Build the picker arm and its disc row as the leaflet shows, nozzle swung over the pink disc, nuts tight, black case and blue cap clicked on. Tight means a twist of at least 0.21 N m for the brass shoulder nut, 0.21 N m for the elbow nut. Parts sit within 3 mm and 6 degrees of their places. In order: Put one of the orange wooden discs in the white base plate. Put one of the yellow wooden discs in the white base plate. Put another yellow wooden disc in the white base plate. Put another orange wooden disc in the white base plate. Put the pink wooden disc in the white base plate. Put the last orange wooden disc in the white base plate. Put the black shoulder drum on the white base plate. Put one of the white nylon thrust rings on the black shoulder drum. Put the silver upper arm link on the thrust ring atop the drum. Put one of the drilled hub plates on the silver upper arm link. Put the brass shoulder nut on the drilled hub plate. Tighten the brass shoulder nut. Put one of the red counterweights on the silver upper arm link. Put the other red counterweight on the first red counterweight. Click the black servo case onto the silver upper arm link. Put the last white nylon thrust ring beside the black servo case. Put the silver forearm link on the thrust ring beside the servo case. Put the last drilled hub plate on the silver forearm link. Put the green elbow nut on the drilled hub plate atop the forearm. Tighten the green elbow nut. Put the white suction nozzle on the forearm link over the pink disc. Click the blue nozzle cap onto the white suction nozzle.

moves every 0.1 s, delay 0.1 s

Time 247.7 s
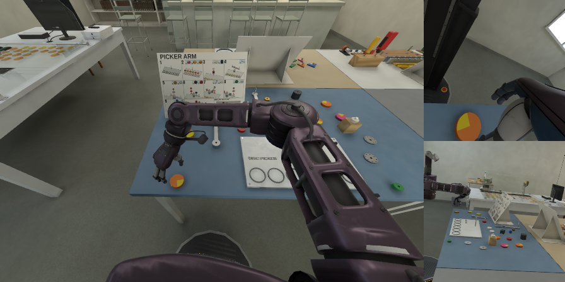C550 R467607305500600500438500422064t513502605i520578606m505578605r492533555l482533550e541552306

R499513499
hold
hold
hold
hold
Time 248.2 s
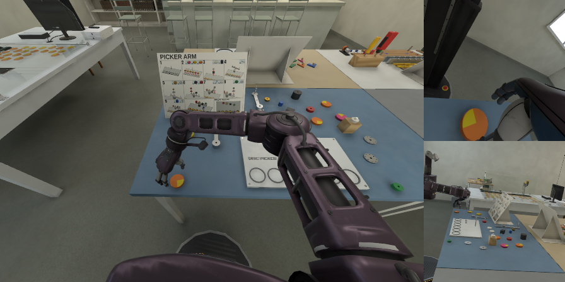C550 R466612305500600500438500422065t513501605i520579606m505578605r492533555l482533550e541559306

R501509499
R501519498e500516498
R501523498e501523496
R500520499t500504500i500496500m500495500e500520496
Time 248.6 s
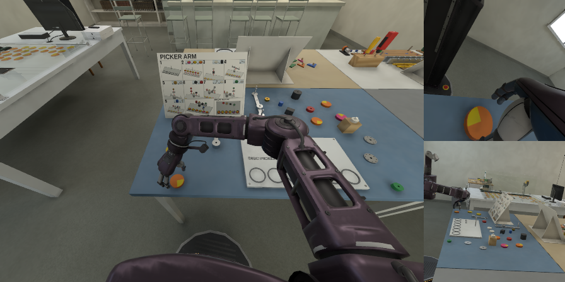C550 R467615304500600500438500422065t513501605i520579606m505578605r492533555l482533550e541562305

R500515499
R499510499t500504500i500496500m500495500
Rt500504500i500496500m500495500
Rt500504500i500496500m500495500
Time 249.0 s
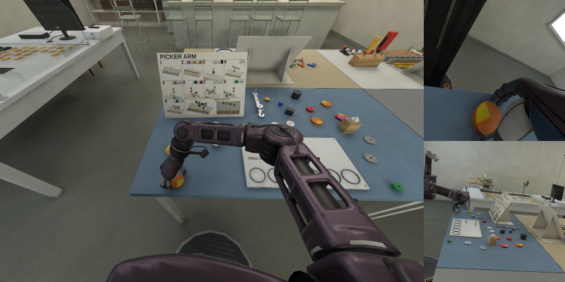C550 R467622304500600500438500422057t513504605i520575606m505573605r492533555l482533550e541568304

Rt500504500i500496500m500495500
Rt500504500i500496500m500495500
Rt500504500i500496500m500495500
Rt500499500i500496500m501500500
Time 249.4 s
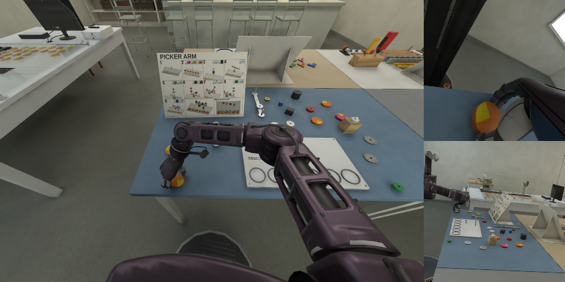C550 R467622304500600500438500422048t513508605i520569606m505568605r492533555l482533550e541568304

Ri500495500m500501500
Rt500501500i500500499m500499500
R500498500t500510500i500498500m500495499l500500499
R500494500t501518498i500495499m500491498r500500498l500500498
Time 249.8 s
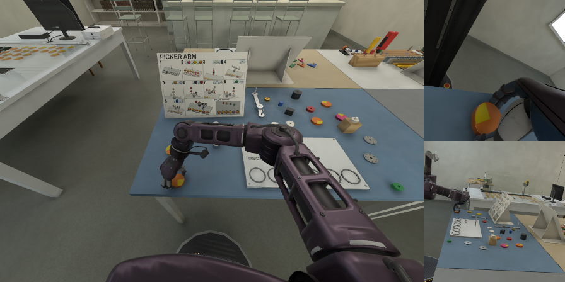C550 R467622304500600500438500422048t513507605i520567605m505568606r492533555l482533550e541568304

R500489499t501520497i499492499m500490497
R499485499i499491499r500500497l501500498
R499489499t501519497i499490499m500489497l501500498
Rr500500498
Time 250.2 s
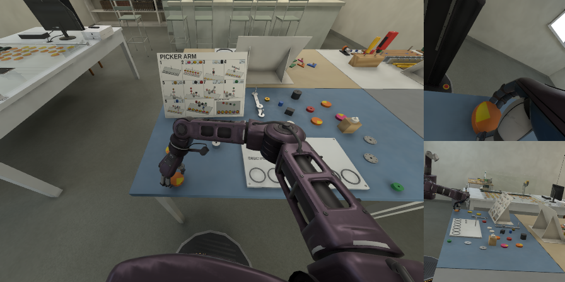C550 R467618304500600500438500422045t513510605i520567605m505567605r492533553l482533548e541566305

Rr500500498l500500498
hold
Rr500500498l500500498
R501497500500501500500
R503491501500503500500
R509486502500507500500r500501498l500501499
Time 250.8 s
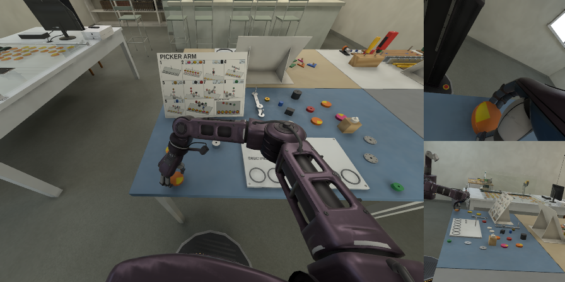C550 R467617304500600500438500422044t513509605i520567605m506567605r492533550l482533545e542565305

R516485504500511500500
R523486506500516500500e534487498
R529488508500522500500e542486495
R532491508500526500500e546489491
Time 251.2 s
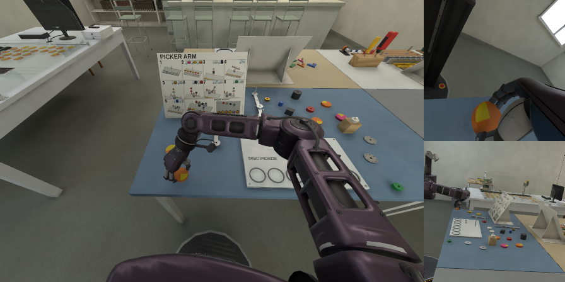C550 R473611306500600500427500432044t513509605i520567605m506567605r492534548l482534544e551561305

R534493508500529500500e549488487
R534495507500531500500e545486485
R534496506499531500500
R534496506499531500500
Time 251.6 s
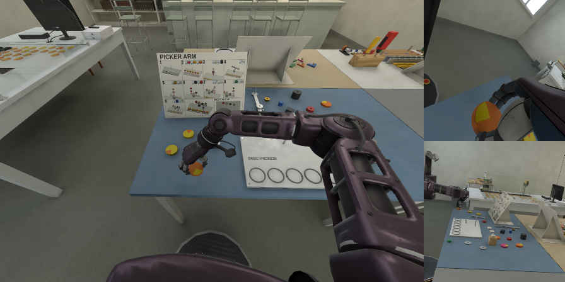C550 R486608310500600501406500466044t513509605i520567605m506567605r492534548l482534544e570556300

R534497505500531500500
R534498505500531500500
R534499504500531500500
R534499504499531499500
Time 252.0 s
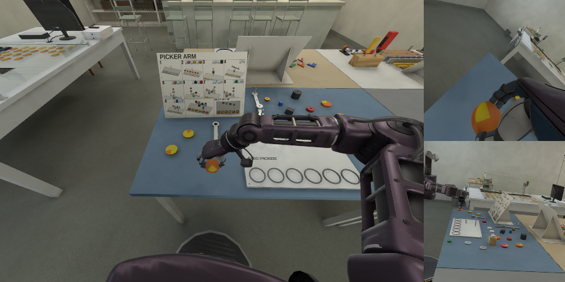C550 R501607313500600500400499510044t513509605i520567605m506567605r492534548l482534544e586551292

R534499503499531499500
R533499502500531500500
R534500502500531500500
R535500501500532500500
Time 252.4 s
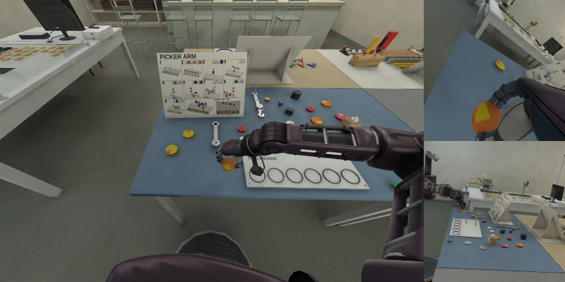C550 R513607314500600500411500546044t513509605i520567605m506567605r492534548l482534544e597551281

R534500501500532499500
R534500500500531499500e516503477
R534500500500531499500e512502480
R534500499500531500500e511503480
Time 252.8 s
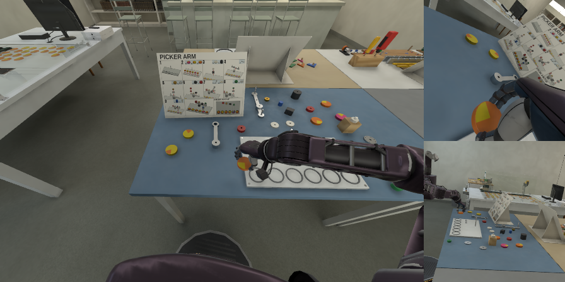C550 R530607315500600500445500583044t513509605i520567605m506567605r492534548l482534544e605553271

R534501498500531500500e509503482
R535501498500532500500
R535501497499532499500
R534502497499531499500e506497489
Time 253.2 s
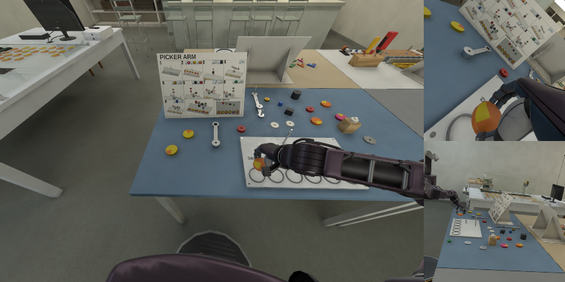C550 R544608315499600500486500599044t513509605i520567605m506567605r492534548l482534544e610555264

R533503496500531499500e504490493
R534503496500531499500e503483496
R533503495500531499500
R532504495499530500500e496468504
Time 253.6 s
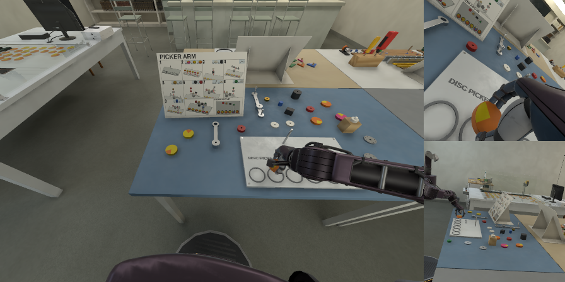C550 R557608314500600500525500597044t513509605i520567605m506567605r492534548l482534544e611551260

R531506495499529500500e494464507
R527506496500525499500e494471507
R522507496500520499500e494483506
R516508496499515499500e497492504
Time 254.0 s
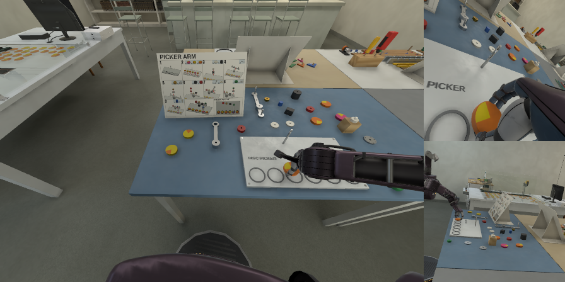C550 R572611312499600501565500576044t513509605i520567605m506567605r492534548l482534544e610539262

R511509497499510499500e498498504
R505508498
R501504499500502500500
hold
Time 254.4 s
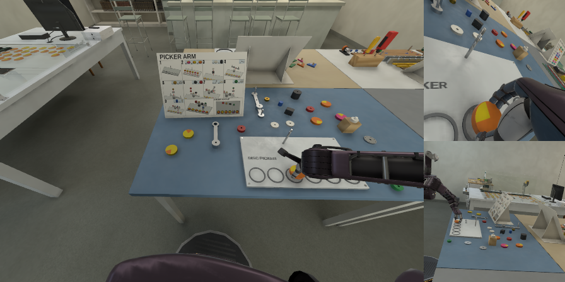C550 R577614311500600500576500565044t513509605i520567605m506567605r492534548l482534544e609538263

hold
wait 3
R498499500
hold
hold
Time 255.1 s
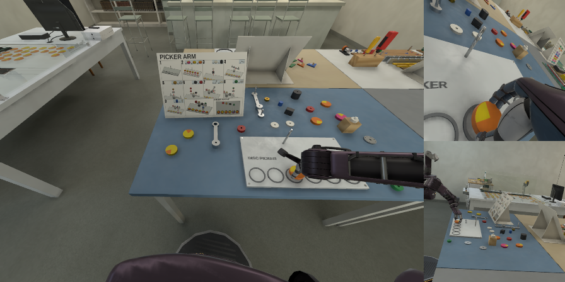C550 R577614311500600500576500565044t513509605i520567605m506567605r492534548l482534544e609538263

hold
R500504500
R501508500
R500510500
R499508499
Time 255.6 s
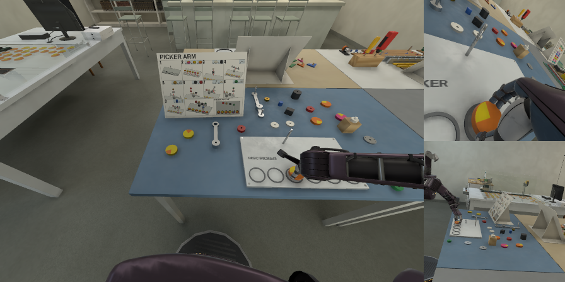C550 R577616311500600500576500565044t513509605i520567605m506567605r492534548l482534544e609539264

R499505500
R499504500
R499503500
R499502499
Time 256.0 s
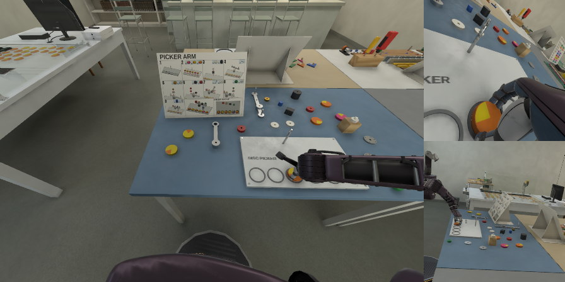C550 R577619311500600500576500565044t513509605i520567605m506567605r492534548l482534544e609540265

R499501499
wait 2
Rt500510499i499495499m500495499r500501500
R499501500500499500500t499500500i500499500m500499500r500500499
Rt500498500i500502500m500502500r500499500
Rt500496500i500504500m500504500r500499500
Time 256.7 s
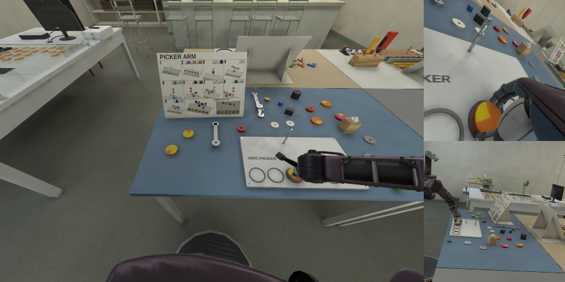C550 R577619311500600500576500565046t513509604i520567605m506567605r492534548l482534544e609541265

Rt500494500i500509500m500509500r500500502l500500501
R499500500t500494500m500510500r500500503l500499503
Rt500498500i500504500r500501504
R499496500m500501500r500501504l501498503
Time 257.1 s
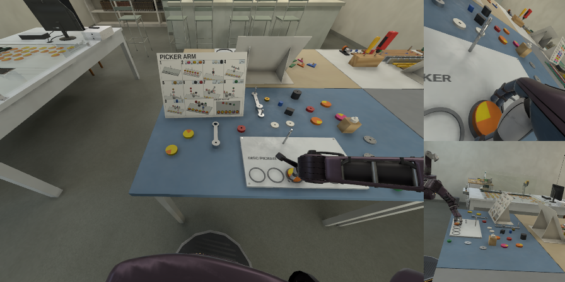C550 R577620311500600500576500566060t513503605i520575605m506575605r492534549l482534545e609541264

R498484500r500500503l501499502e500490496
R493473501t499498500i500503500m500501500r500499502e499480497
R478470505500497499500r500500502l500500501e488473513
R461473509500493499500l500500501e477471528
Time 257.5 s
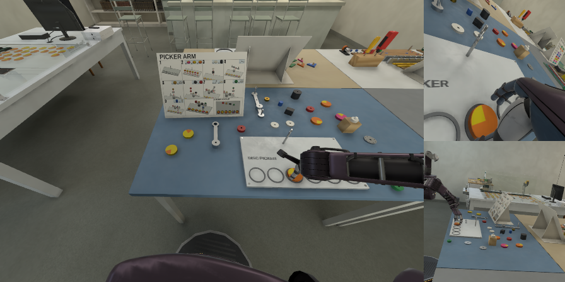C550 R577616311500600500576500566061t513503604i520576605m506576605r492534553l482532548e608537264

R450481512500487500500t500499500e468470535
R446487513500482500500e465473535
R446492513500477500500l500501501e466482531
R445494513499474500500
